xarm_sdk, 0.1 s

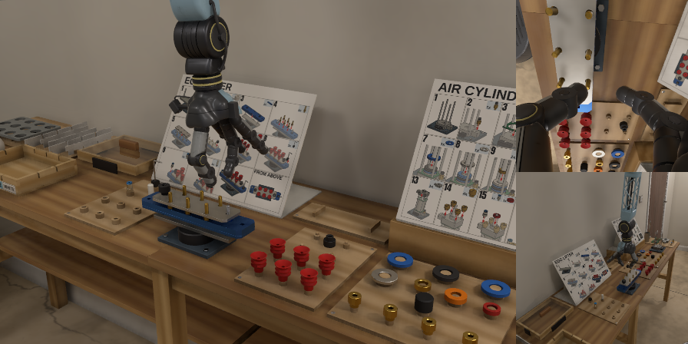R 647 -37 934, 3 -9 -100, 100 -3 3, 35, tips 0 -30 176, 30 123 159, 0 28 178, -30 125 157. Base. Camera -279 -722 1381, 79 50 -36, 53 -85 -1
arm.set_servo_cartesian([647.5, -37.0, 934.3, 178.4, 5.4, 88.3])
arm.set_gripper_position(196)
arm.move_thumb(0.0, -30.2, 175.6)
arm.move_index(30.3, 122.8, 158.7)
arm.move_middle(0.0, 28.3, 177.7)
arm.move_ring(-30.3, 125.0, 156.8)
base.move(0.0, 0.0, 0.0)

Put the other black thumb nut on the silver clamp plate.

arm.set_servo_cartesian([661.0, -78.5, 930.6, 177.8, 8.0, 91.3])
arm.set_gripper_position(199)
arm.move_thumb(0.0, -30.5, 175.5)
arm.move_index(30.3, 125.5, 156.2)
arm.move_middle(0.0, 28.6, 177.7)
arm.move_ring(-30.3, 124.4, 157.0)
